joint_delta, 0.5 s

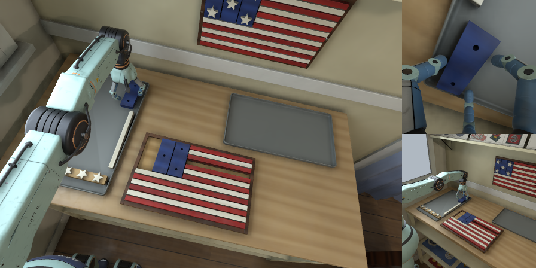R joints 1 82 16 0 78 -88, 716 -13 870, 0 0 -100, 6 100 0, 80, tips 0 -48 147, 42 24 146, -42 24 146. Torso joints 319. Base. Camera 160 -308 1647, 47 -3 -88, 14 -99 10

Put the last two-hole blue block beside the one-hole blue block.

R498509495500496501501t500500500i500499500m500500500 B500500500
